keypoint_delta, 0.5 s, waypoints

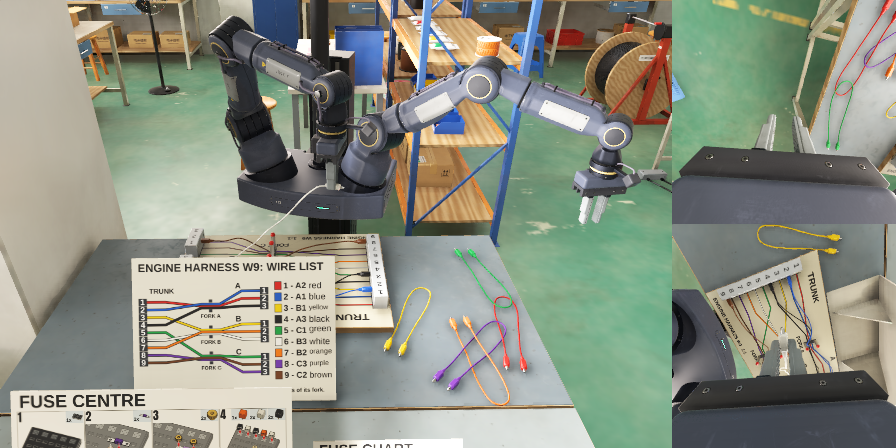R -10 550 1083, 0 100 0, -22 0 -98, 12. L 622 645 1078, 0 100 0, -99 0 -13, 23. Base. Camera 878, 0 52 85, 100 0 0

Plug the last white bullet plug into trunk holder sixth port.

R609668478499500489504500510 L500500500500500500500500500 B500500500
